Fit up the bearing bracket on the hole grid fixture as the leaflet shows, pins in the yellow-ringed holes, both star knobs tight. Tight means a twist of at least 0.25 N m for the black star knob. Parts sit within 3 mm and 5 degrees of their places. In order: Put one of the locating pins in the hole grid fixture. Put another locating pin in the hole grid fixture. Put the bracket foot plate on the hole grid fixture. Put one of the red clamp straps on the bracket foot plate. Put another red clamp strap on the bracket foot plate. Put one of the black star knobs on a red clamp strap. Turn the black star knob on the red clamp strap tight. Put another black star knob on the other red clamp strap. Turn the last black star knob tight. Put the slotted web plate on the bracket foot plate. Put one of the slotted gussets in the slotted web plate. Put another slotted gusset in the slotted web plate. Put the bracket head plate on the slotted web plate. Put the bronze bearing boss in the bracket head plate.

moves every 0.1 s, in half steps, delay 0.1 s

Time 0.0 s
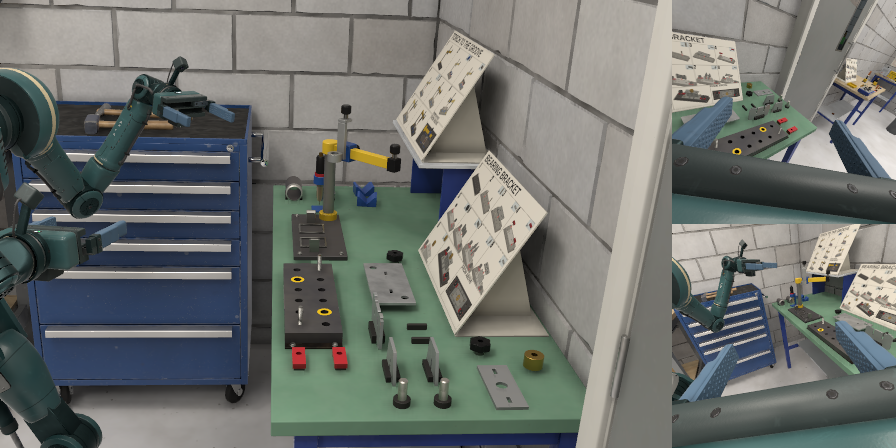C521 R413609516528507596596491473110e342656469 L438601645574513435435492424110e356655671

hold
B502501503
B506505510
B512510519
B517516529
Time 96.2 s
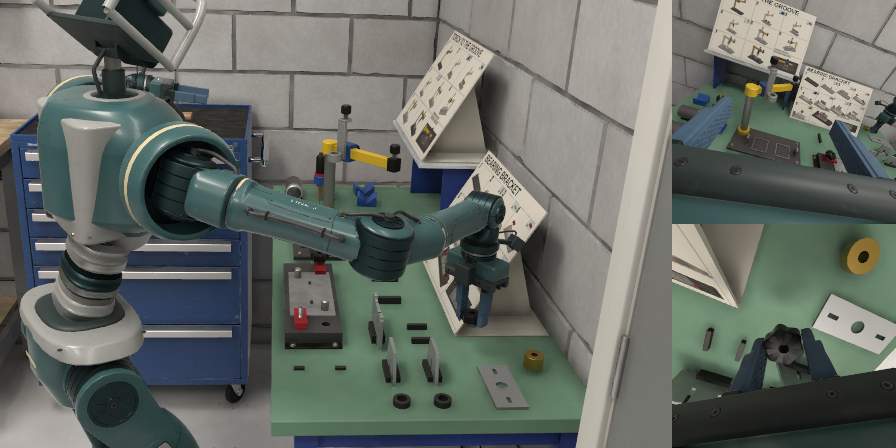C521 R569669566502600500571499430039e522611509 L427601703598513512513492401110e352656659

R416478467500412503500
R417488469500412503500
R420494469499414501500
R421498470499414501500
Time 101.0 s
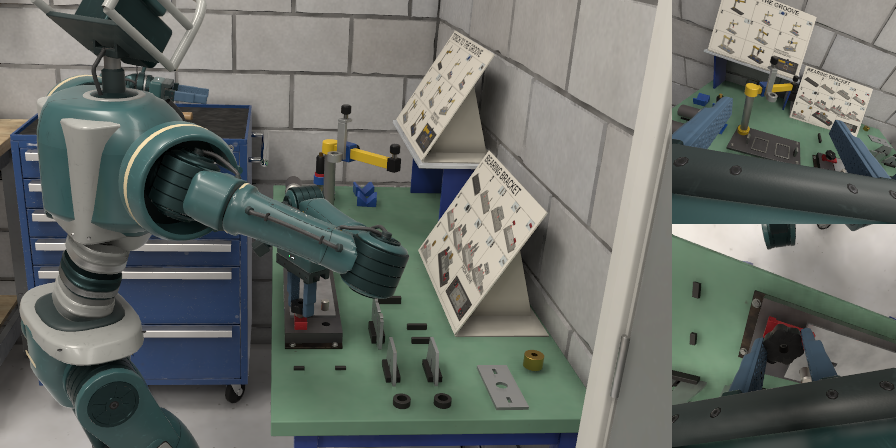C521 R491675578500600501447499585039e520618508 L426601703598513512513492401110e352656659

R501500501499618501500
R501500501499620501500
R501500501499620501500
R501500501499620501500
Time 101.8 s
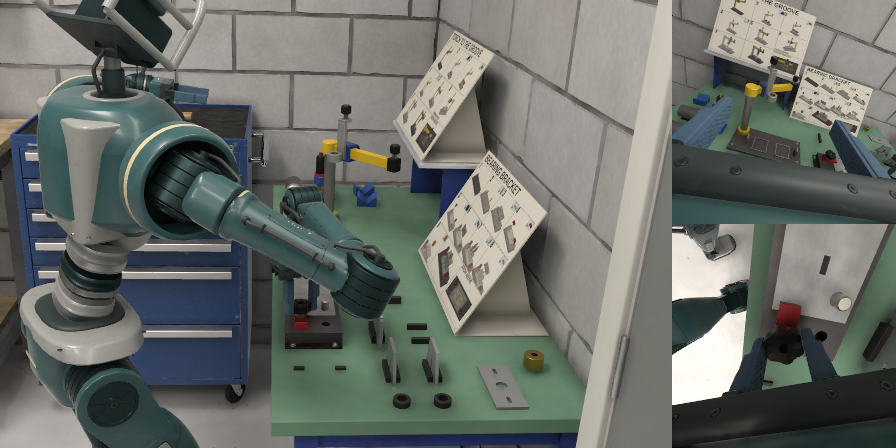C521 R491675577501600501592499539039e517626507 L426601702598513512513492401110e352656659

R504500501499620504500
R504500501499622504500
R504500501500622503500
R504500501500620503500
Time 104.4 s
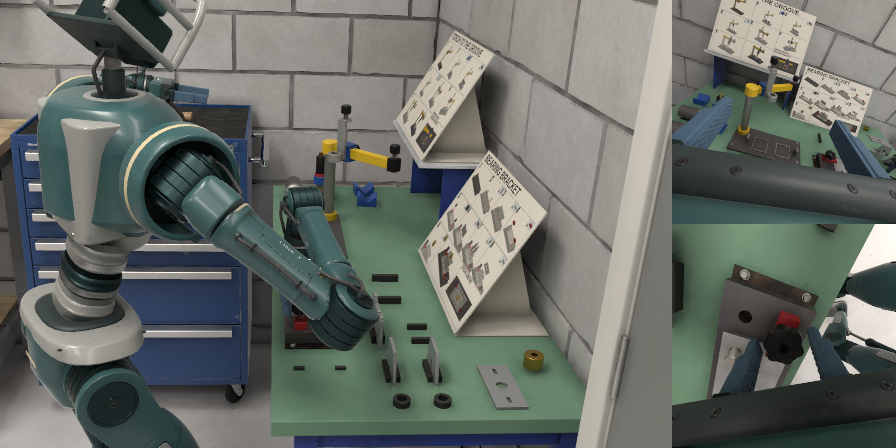C521 R491675578500600501421501439052e510639507 L427601703598513512513492401110e352656659

R503500497500434500500
R503500500500406500500
R501498501501390501500
R501498499500384500500
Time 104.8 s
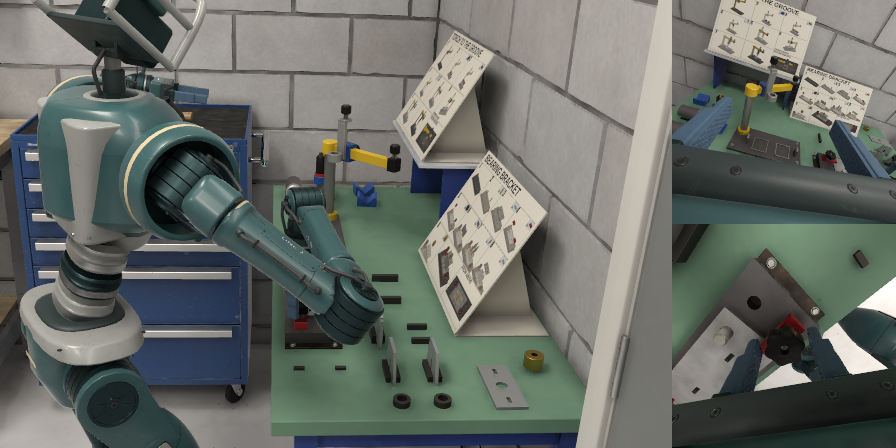C521 R491675578499600500464500407052e512636507 L427601702598513512513492401110e352656659

R501498499501384499500
R500500500503384500500
R500500500501384501500
R500498500500384500500
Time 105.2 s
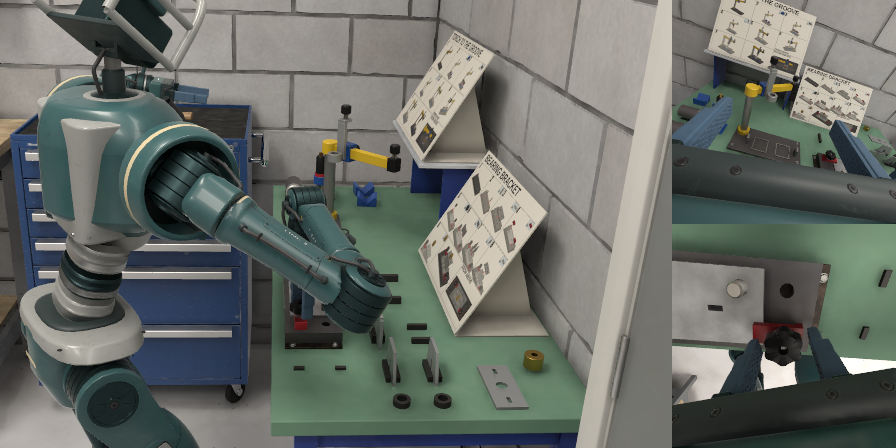C521 R491675577499600501547501412052e514632506 L427601703598513512513492401110e352656659

R500498500500384500500
R500500500501384501500
R503500500503384500500
R501498499503384500500
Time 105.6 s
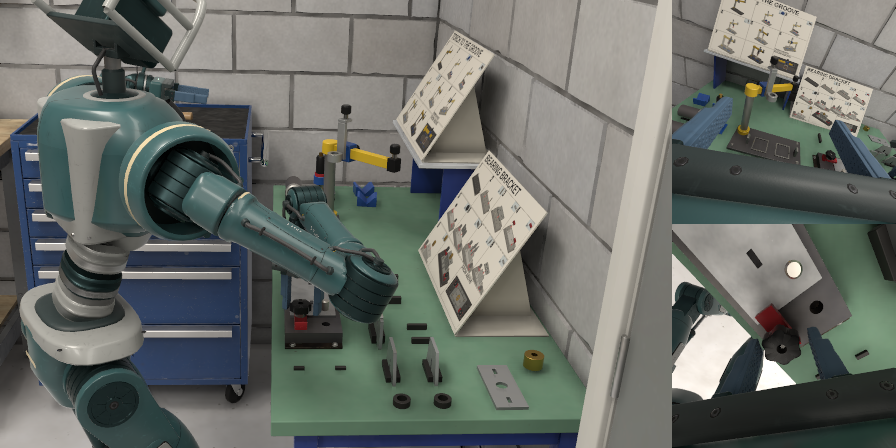C521 R491675577499600500598501478052e517627507 L427601703598513512513492401110e352656659

R500498500500384500500
R499500501500384500500
R500500500501384501500
R501500499501384501500e508476500
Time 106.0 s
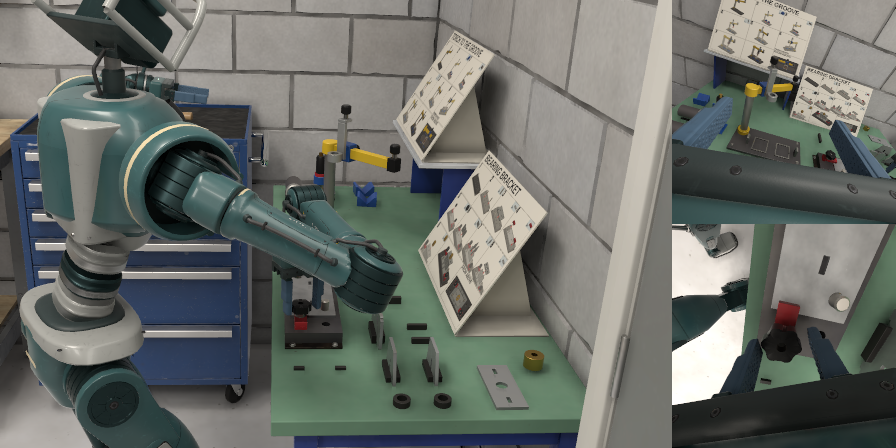C521 R491674577499600500581501559052e518624507 L427601703598513512513492401110e352656659

R500500500503384500500
R499500501503384500500
R500500500500382500500
R500500500500382500500
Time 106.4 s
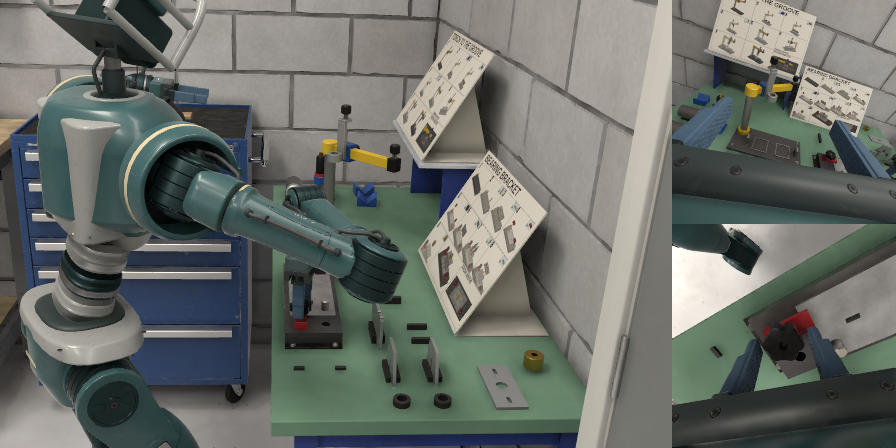C521 R491674577499600501508500600052e520620507 L427601703598513512513492401110e352656659

R500500500501384501500
R500500500501384501500
R500500500501392499500
R501500501501408499500
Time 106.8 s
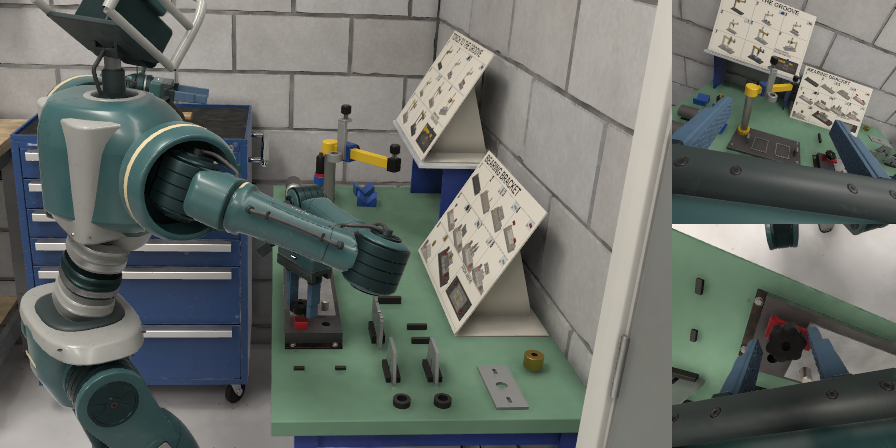C521 R491674577499600500430499571052e521617508 L427601702598513512513492401110e352656659

R500500500500434500500
R500500500500466500500
hold
hold
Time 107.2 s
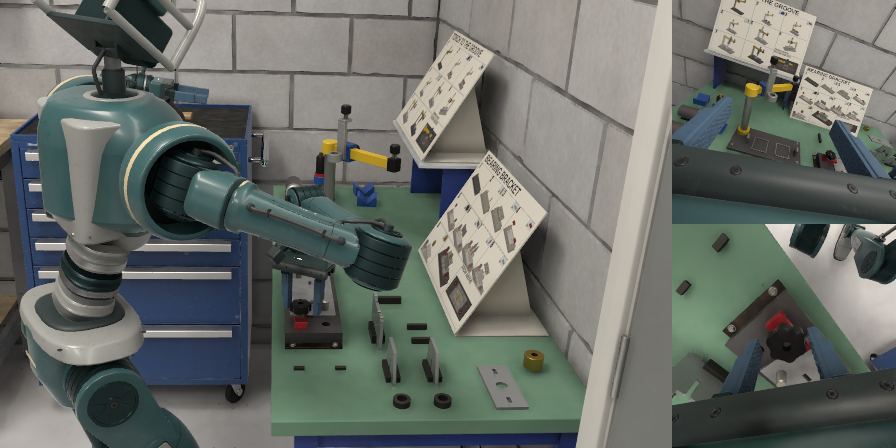C521 R491674577499600500408499539052e521615508 L427601703598513512513492401110e352656659

R497500500500502500460
R494500500500502500460
R496500502500500500460
R500500500500504500460
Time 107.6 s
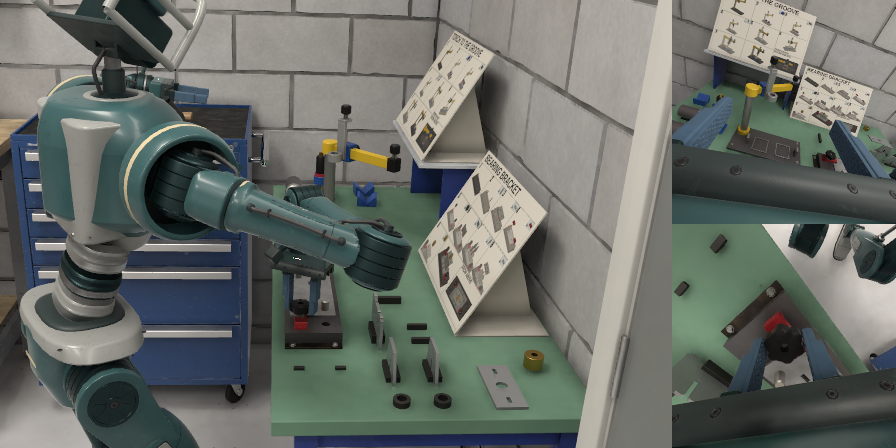C521 R491674578500600501408499539040e521616509 L427601703598513512513492401110e352656659

R500500500499528501500
R500500500499558501500
R500500500500588500500
R500500500500606500500e497508497
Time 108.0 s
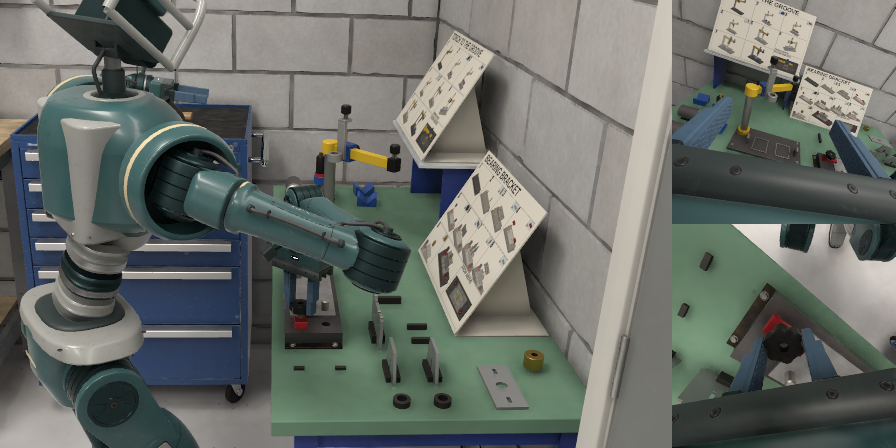C521 R491674578499600500423499563039e521616509 L427601703598513512513492401110e352656659

R500500500499614501500
R500500500497616500500
R500500500497618500500
R500500500497618500500
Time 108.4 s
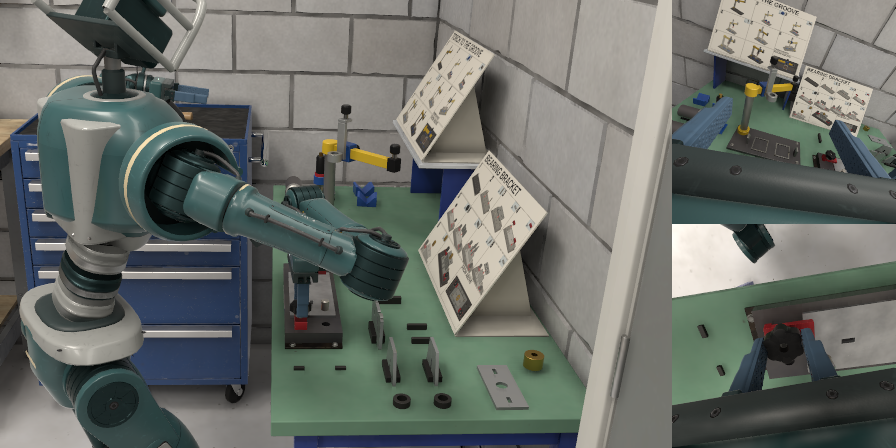C521 R491674578499600501496499600039e520619508 L427601702598513512513492401110e352656659

R500500500497616500500
R500500500496616502500
R500500500497616503500
R500500500497616503500
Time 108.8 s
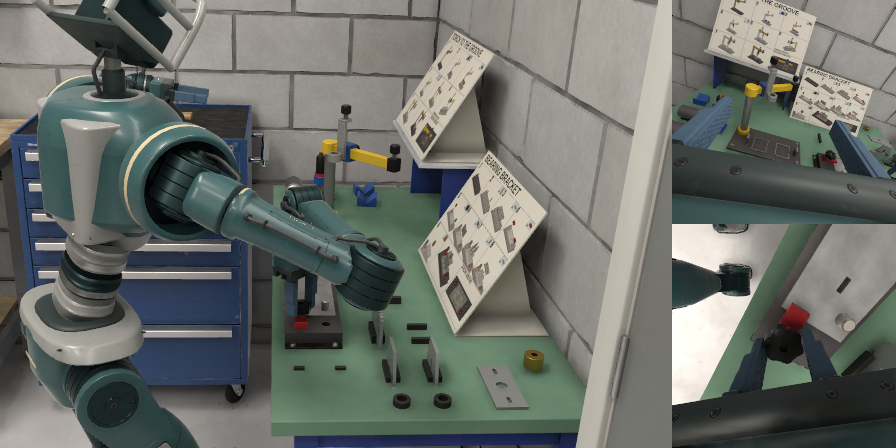C521 R491675577500600501573499569039e519623507 L427601702598513512513492401110e352656659

R500500500497618503500e496510502
R500500500497618503500
R500500500497616503500
R500500500497616503500
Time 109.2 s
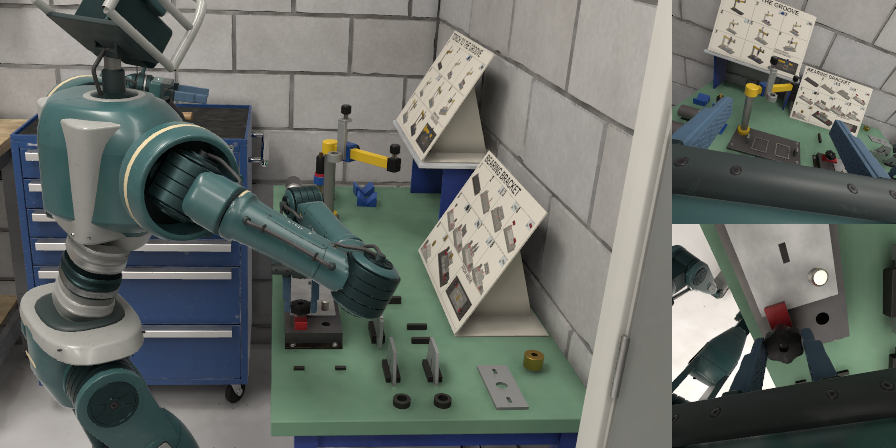C521 R491675577501600501599499490039e517626507 L427601703598513512513492401110e352656659

R500500500499618504500
R500500500500618503500
R500500500500616503500
R500500500499616501500
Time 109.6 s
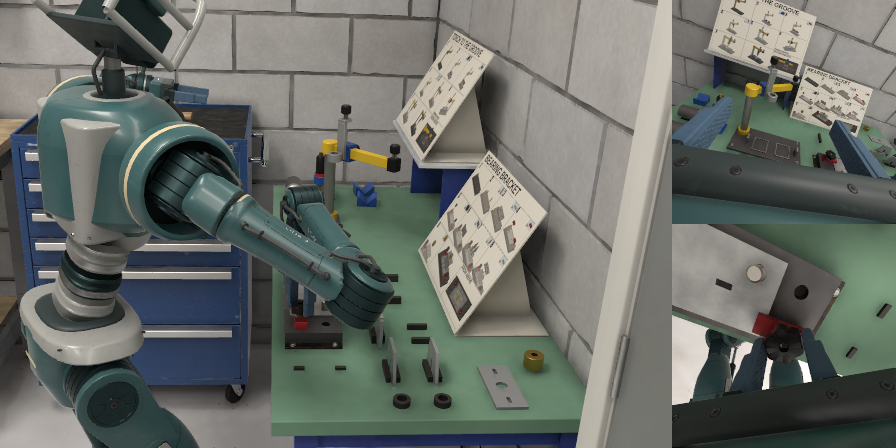C521 R491675577500600500557500418039e515630507 L426601703598513512513492401110e352656659

R500500500499616501500
R500500500499616501500e493512499
R500500500499618501500e501498499
R500500500499614501500
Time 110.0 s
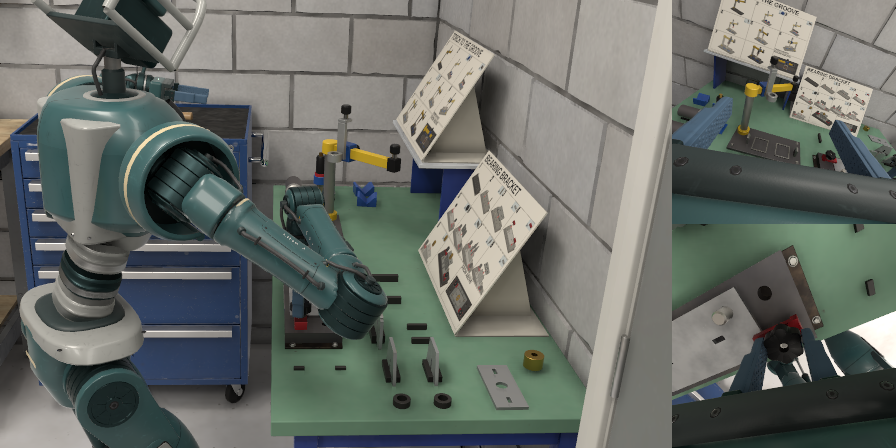C521 R491675578500600500475500403039e513634507 L427601703598513512513492401110e352656659

R500500500499598501500
R500500500499576501500
R500500500499542501500
R500500500499514501500
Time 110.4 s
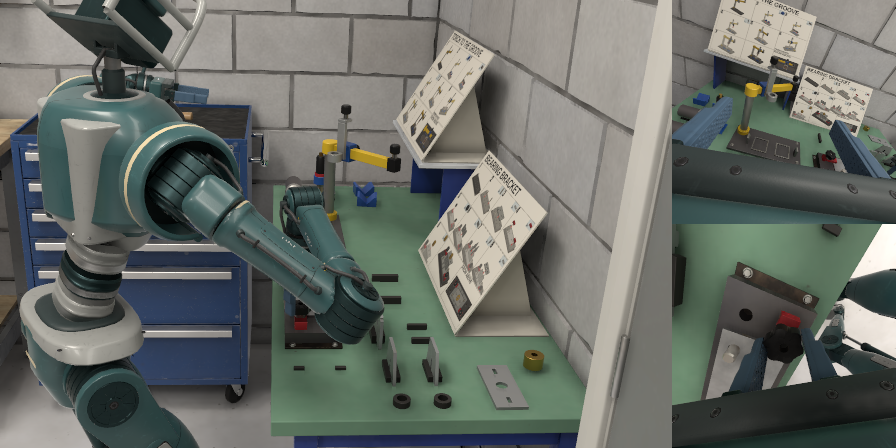C521 R491675578500600501424500435039e512636507 L427601702598513512513492401110e352656659

hold
hold
R500500500499500501513
hold
hold
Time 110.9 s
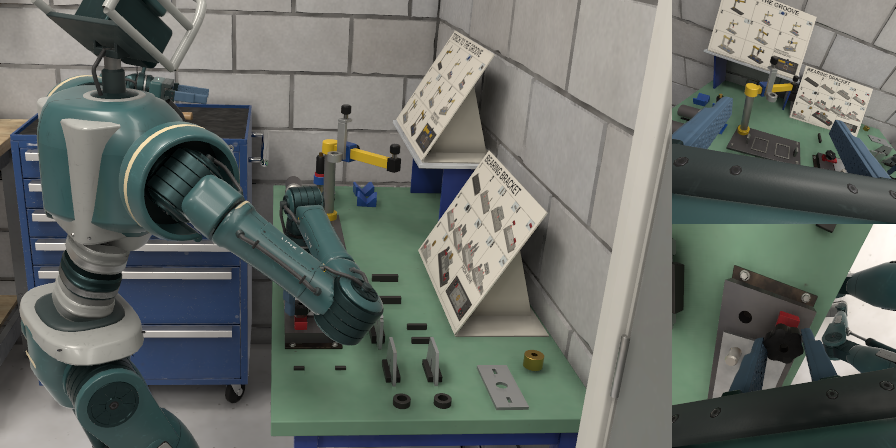C521 R491675578500600501420500440039e512637507 L427601702598513512513492401110e352656659

hold
R500500500500484500500
R500500500501458501500
R501500499501428501500
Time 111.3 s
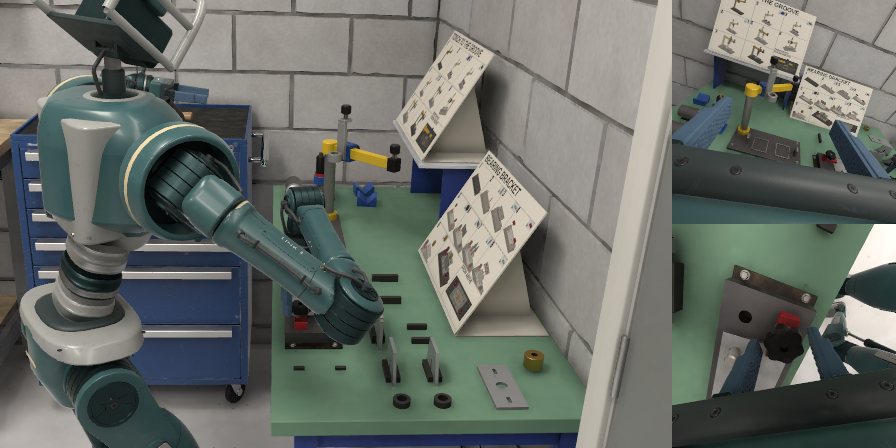C521 R491675578500600500423500437052e512637507 L427601703598513512513492401110e352656659

R501500499500402500500
R500500500500388500500
R499500499501384501500
R500500500503384500500
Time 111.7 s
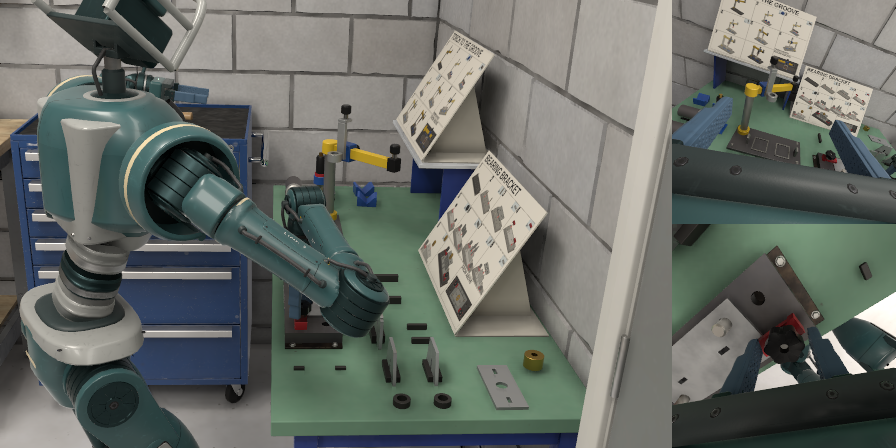C521 R491675578499600500478500402052e514633507 L427601703598513512513492401110e352656659

R500498500503384500500e513474498
R500500500501384501500
R500500500501384501500
R500500500503384500500
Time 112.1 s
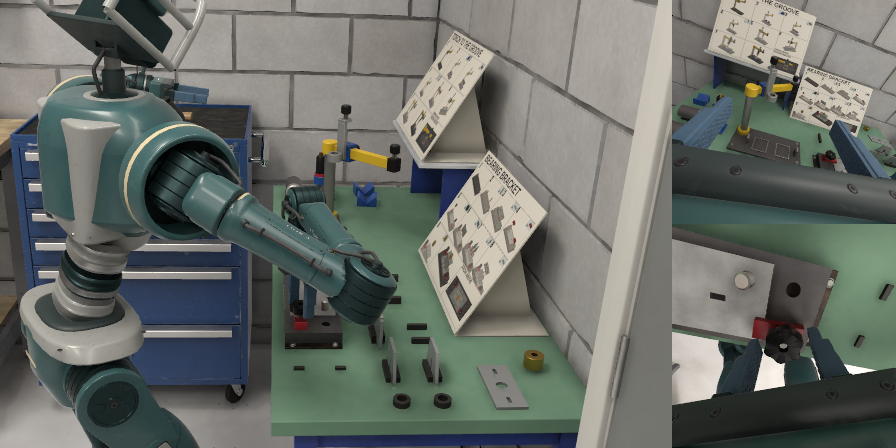C521 R491675577499600500559501419052e516628507 L427601703598513512513492401110e352656659

R500500500503384500500
R500500500500384500500
R500500500500384500500
R500500500503384500500
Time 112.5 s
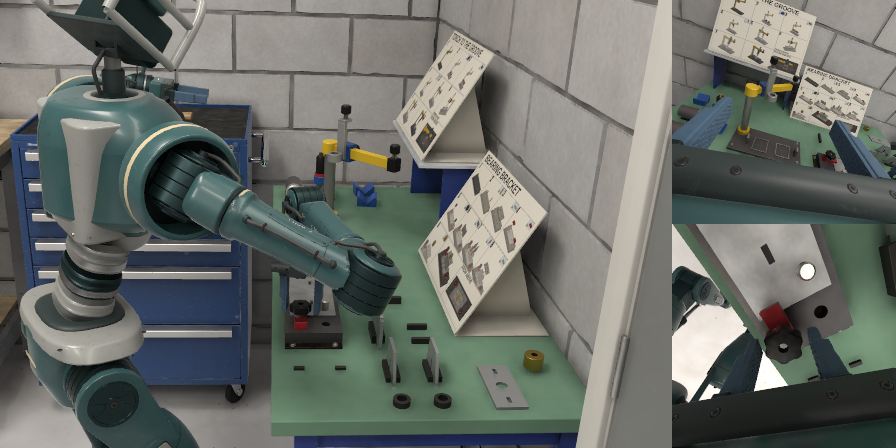C521 R491675577499600500600501492052e518625507 L427601702598513512513492401110e352656659

R500500500503384500500
R500498500501384501500
R500500500501384501500e509478503
R501500501501384501500
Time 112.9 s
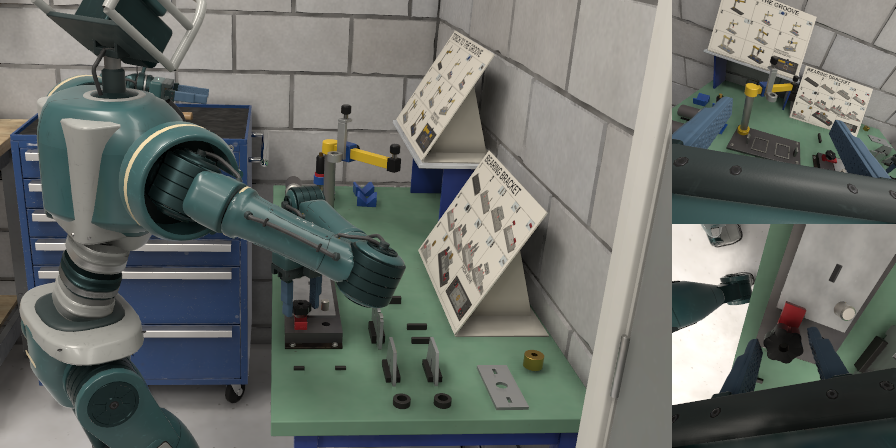C521 R491675577499600500571501570052e519621508 L427601702598513512513492401110e352656659

R500500500503384500500
R500500500503384500500
R501500499500384500500
R500498500500384500500
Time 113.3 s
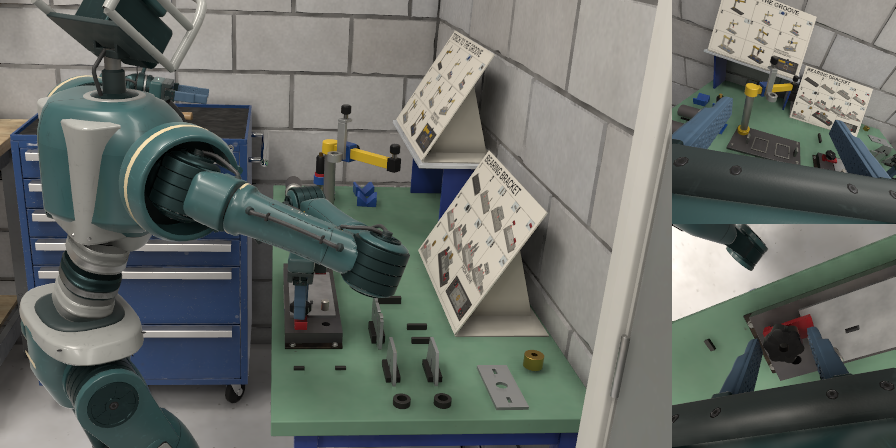C521 R491675577499600501494499600052e521617508 L427601703598513512513492401110e352656659

R499500501501384501500
R500500500503394500500
R501500499501412499500
R500500500500440500500
